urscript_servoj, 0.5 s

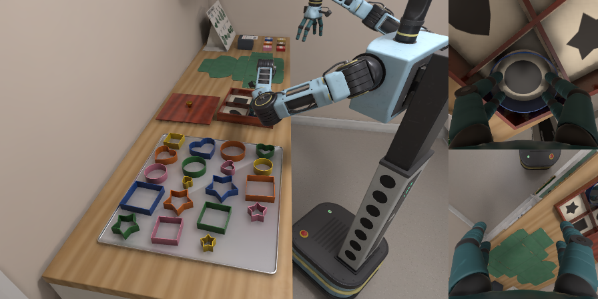R joints 96 30 -68 73 -93 115 134, 540 -180 1161, 0 0 -100, 0 100 0, 112, tips 19 -66 131, 19 66 131, -19 66 131, -19 -66 131. L joints 52 39 -59 97 -118 97 -42, 481 181 892, 0 0 -100, 0 -100 0, 65, tips 19 41 131, 19 -39 131, -19 -39 131, -19 41 131. Torso joints 730. Base. Camera -300 1040 1589, 61 -49 -63, -63 -77 0
servoj([1.6692, 0.5211, -1.1829, 1.2768, -1.6174, 2.0125, 2.3333]) # right
rq_move(0) # right
set_thumb([0.019, -0.066, 0.131]) # right
set_index([0.019, 0.066, 0.131]) # right
set_middle([-0.019, 0.066, 0.131]) # right
set_ring([-0.019, -0.066, 0.131]) # right
servoj([0.9019, 0.6845, -1.0318, 1.6967, -2.0634, 1.6955, -0.7290]) # left
rq_move(108) # left
set_thumb([0.019, 0.041, 0.131]) # left
set_index([0.019, -0.039, 0.131]) # left
set_middle([-0.019, -0.039, 0.131]) # left
set_ring([-0.019, 0.041, 0.131]) # left
set_torso([0.730])
set_base([0.000, 0.000, 0.0000])

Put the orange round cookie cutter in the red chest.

servoj([1.6700, 0.5223, -1.1819, 1.2793, -1.6164, 2.0137, 2.3350]) # right
servoj([0.8960, 0.6865, -1.0347, 1.6980, -2.0677, 1.6878, -0.7282]) # left
rq_move(158) # left
set_thumb([0.019, 0.029, 0.131]) # left
set_index([0.019, -0.029, 0.131]) # left
set_middle([-0.019, -0.032, 0.131]) # left
set_ring([-0.019, 0.029, 0.131]) # left
set_base([0.000, 0.000, -0.0005])
